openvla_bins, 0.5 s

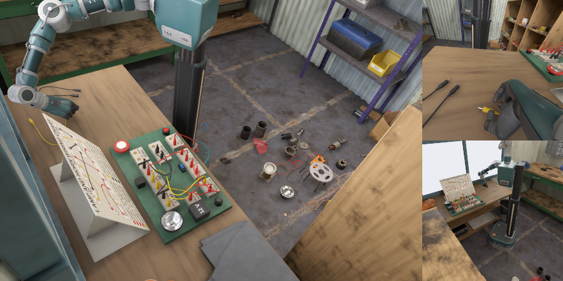R -619 -126 1341, -17 28 94, 98 2 17, 9, tips 18 30 107, 18 64 108, 7 44 74, -10 40 66, -21 39 60. Base. Camera 1791, 14 -66 -74

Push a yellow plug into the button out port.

128 129 130 134 121 122 23 128 128 128 128 128 128 128 128 128 128 128 128 128 128 128 128 128 128
